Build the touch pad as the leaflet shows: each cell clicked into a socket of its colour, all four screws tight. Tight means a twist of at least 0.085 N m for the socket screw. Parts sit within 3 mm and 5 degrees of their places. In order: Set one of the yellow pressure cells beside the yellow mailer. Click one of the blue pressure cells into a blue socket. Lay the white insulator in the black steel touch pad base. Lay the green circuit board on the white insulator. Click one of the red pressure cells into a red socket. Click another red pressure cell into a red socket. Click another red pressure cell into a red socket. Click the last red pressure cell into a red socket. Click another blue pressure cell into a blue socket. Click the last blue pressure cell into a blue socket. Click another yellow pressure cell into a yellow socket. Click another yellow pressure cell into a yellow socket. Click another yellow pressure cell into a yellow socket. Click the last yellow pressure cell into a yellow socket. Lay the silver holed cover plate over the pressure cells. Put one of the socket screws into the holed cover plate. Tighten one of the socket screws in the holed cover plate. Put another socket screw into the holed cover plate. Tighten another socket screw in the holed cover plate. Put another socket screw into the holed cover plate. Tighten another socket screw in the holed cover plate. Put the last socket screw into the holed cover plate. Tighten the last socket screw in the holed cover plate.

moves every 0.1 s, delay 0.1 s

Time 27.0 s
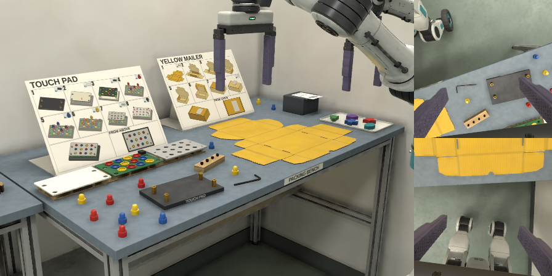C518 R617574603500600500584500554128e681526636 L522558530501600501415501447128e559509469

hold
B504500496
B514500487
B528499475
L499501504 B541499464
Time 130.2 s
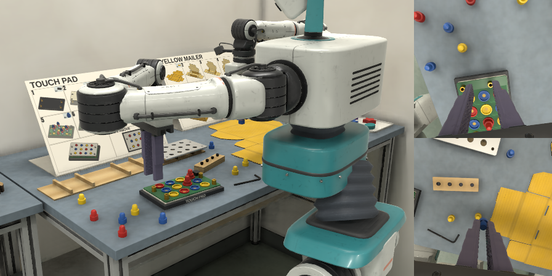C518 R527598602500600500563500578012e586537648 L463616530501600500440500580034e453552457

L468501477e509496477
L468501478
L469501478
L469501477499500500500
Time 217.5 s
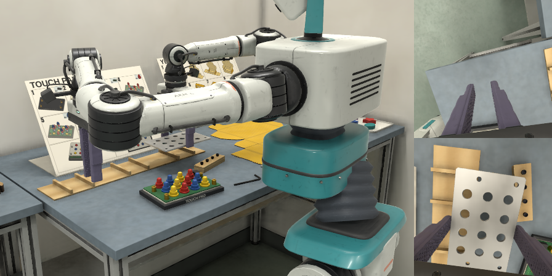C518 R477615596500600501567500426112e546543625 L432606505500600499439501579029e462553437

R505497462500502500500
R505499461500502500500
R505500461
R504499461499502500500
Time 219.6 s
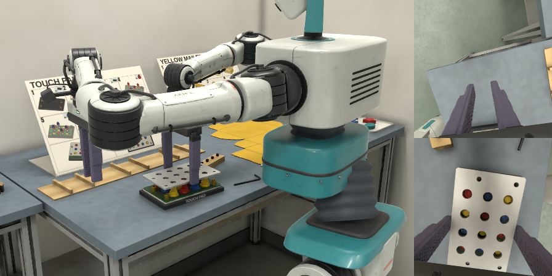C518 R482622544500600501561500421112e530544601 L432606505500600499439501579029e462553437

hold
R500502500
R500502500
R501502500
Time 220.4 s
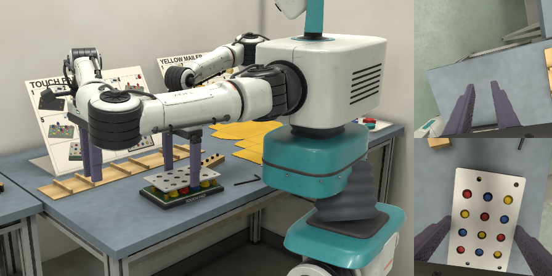C518 R483624543500600500561500421112e531545601 L432606505500600499439501579029e462553437

R500502500
hold
hold
R501500501
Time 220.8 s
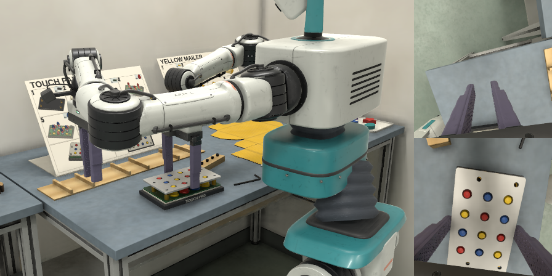C518 R482624543500600500561500421112e530545601 L432606505500600499439501579029e462553437

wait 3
R500500500
hold
R499500500
R499500499
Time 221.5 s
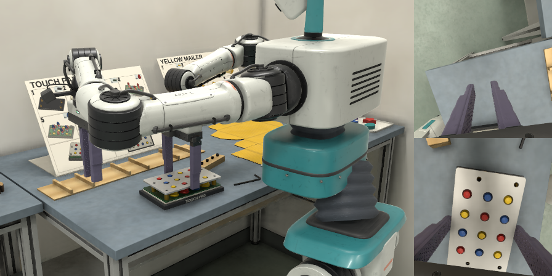C518 R482625543500600500561500421112e530546601 L432606505500600499439501579029e462553437

R499501499
hold
R500501500
R500501500
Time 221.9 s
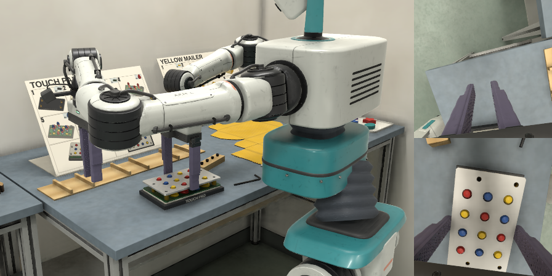C518 R482625543500600500561500421112e530546600 L432606505500600499439501579029e462553437

R500501500
R500501500
R500501500
R500502500
R500503500
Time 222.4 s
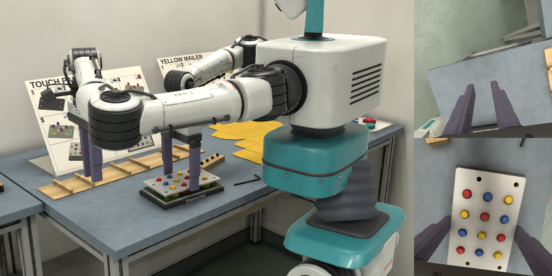C518 R482626543500600500561500421112e530546600 L433606505500600499439501579029e462553437

R500499500
hold
hold
hold
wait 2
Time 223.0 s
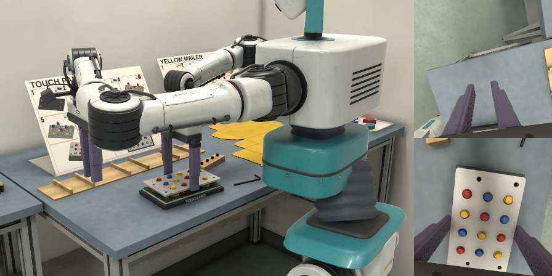C518 R482626543500600500561500421112e530546600 L433606505500600499439501579029e462553437

R499500500500500500514
hold
hold
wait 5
R501496499
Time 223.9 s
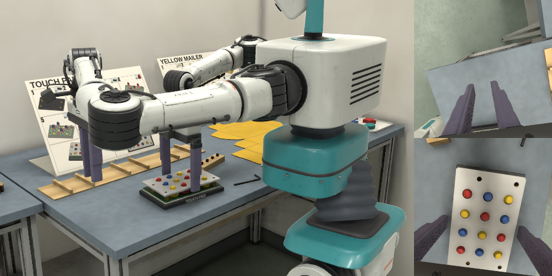C518 R482626543500600500561500421126e530546600 L432606505500600499439501579029e462553437

R501489500
R501480501
R503473502
R511475510
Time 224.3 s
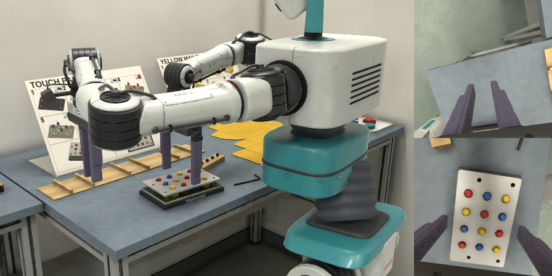C518 R483618543500600500561500421126e531542601 L432606505500600499439501579029e462553437

R518481519
R524489528 L503500504
R528495532 L506500508
R529497534 L510500514
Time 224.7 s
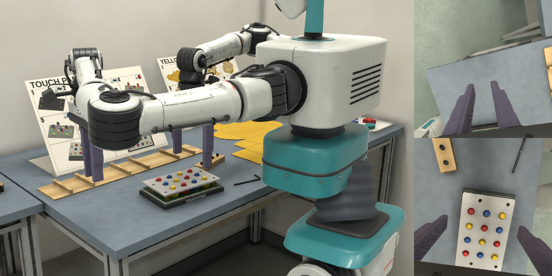C518 R491612553500600500561500421126e536538610 L433606506500600499439501579029e462553438

R529497535 L514501520
R530496535 L519502526
R530497535 L522502529
R530497534 L524501529
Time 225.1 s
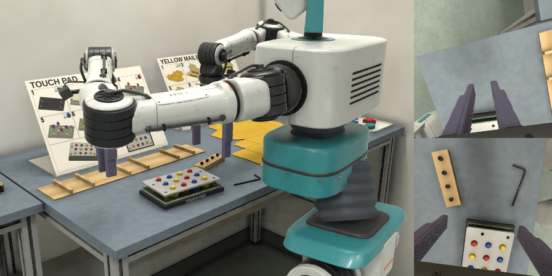C518 R505611570499600500561500421126e552537630 L442607517500600499439501579029e457554446

R530497533 L525501528
R530497534 L525501528
R530497534 L524500529500500499503e490500528
R529497534e541498520 L524501530
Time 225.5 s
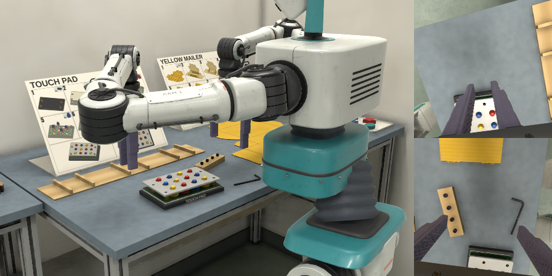C518 R517609583499600500561500421126e564537639 L451607528500600499439501579029e454555454

R529497533 L524501531
R529499533 L524501531
R529500534 L522502531501500500496
R529498535 L522501530
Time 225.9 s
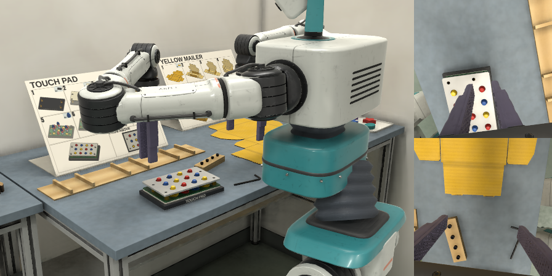C518 R532608599500600500561500421126e589538649 L463608543501600499439501579032e450555472

R530497534 L523501529500500500495
R530497534 L523502530500500500505
R529497533 L523503530
R529496533 L524502530
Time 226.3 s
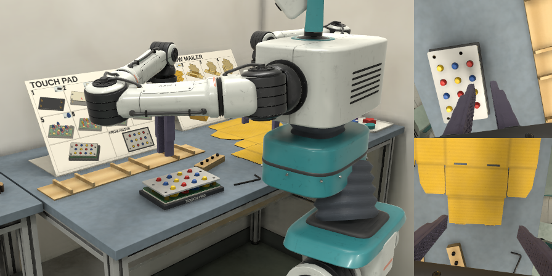C518 R545607614500600500561500421126e612541650 L473609557500600499439501579027e450556488

R528496533 L524501529
R528497534 L523501529
R528498534 L522502529
R526497531 L522504529501500500503
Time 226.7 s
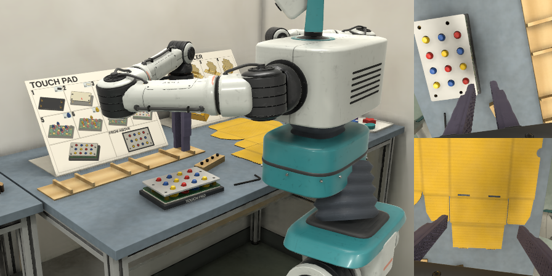C518 R556606627500600500561500421126e626544647 L482609568500600499439501579027e452556500

R523497526 L522506529
R516498518 L521510528
R510499510 L518513526
R504499505 L512516519500500500496e510504518
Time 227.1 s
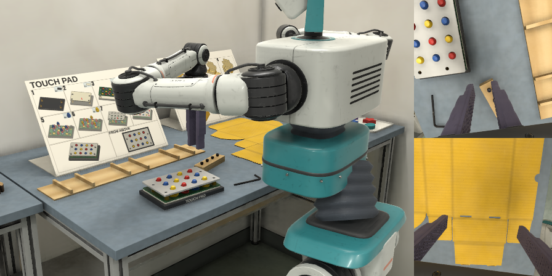C518 R564605637500600500561500421126e638547642 L492612580500600499439501579030e458558514

L508518512
L504515507
L502510503
L501505501
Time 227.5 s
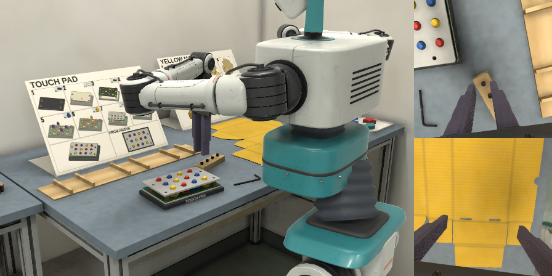C518 R565605638500600500561500421126e639547642 L495620585500600499439501579026e461561520

hold
hold
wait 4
L500501500
L500503500500500500503
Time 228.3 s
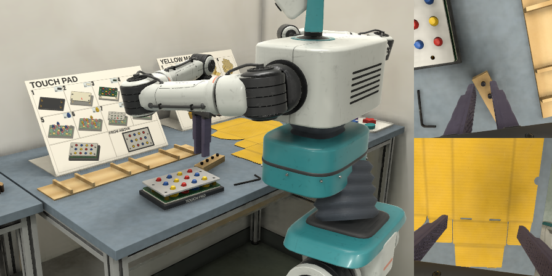C518 R565605638500600500561500421126e639547642 L495620585500600499439501579026e461561520

L499505500
L499505500500500500497
L499505500
L500505500501500499493
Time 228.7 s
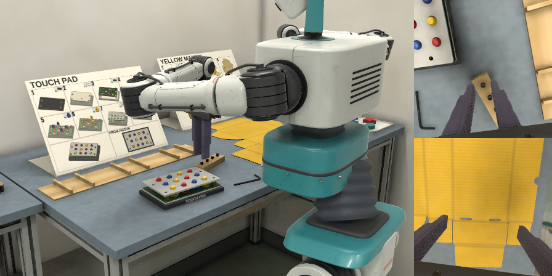C518 R565605638500600500561500421126e639547642 L495622585500600499439501579029e461562520

L500505500
L500504500500500500491
L500504500
L500505500
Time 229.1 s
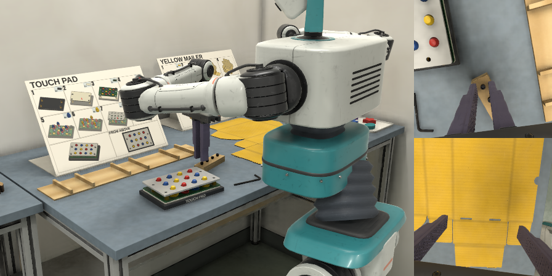C518 R565604638500600500561500421126e639547642 L494624585501600499439501579020e461563519

L500505500
L500505500
L500505500
L500505500
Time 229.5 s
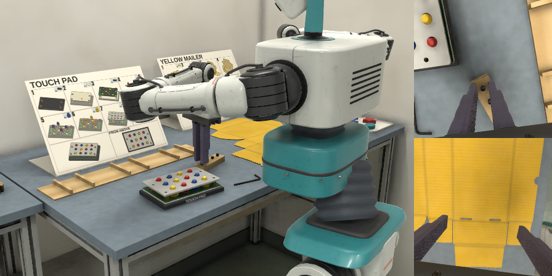C518 R565605638500600500561500421126e639547642 L494626585501600499439501579020e461564519

L500505500
L500505500
L500504500
hold
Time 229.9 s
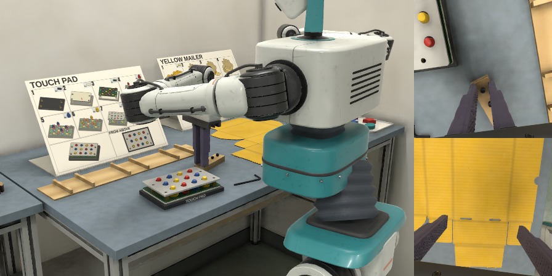C518 R565604638500600500561500421126e639547642 L494628585501600499439501579020e461565519

L500500500
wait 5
L500499500
hold
L500498501
